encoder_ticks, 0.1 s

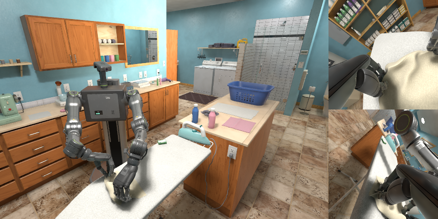R joints 76 -5 33 57 -87 -100, 769 160 911, 27 30 -92, -54 83 11, 0, tips 18 45 149, 26 59 149, 5 59 150, -15 58 145, -33 60 130. L joints 72 23 31 41 -72 -47, 924 279 905, 8 8 -99, -73 68 0, 0, tips 19 -51 145, 25 -72 148, 5 -62 150, -15 -64 145, -33 -66 130. Torso joints 636. Camera 1574 434 1611, -93 6 -36, 7 100 -1
2916,1986,2423,2694,1059,908,0,18,45,149,26,59,149,5,59,150,-15,58,145,-33,60,130,2864,2308,2396,2516,1227,1511,0,19,-51,145,25,-72,148,5,-62,150,-15,-64,145,-33,-66,130,636

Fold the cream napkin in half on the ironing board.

2937,1997,2394,2756,1054,939,0,20,65,142,24,49,145,5,53,148,-15,58,145,-33,61,130,2857,2321,2454,2510,1181,1536,0,18,-51,145,25,-73,148,5,-58,148,-15,-63,145,-33,-66,130,636
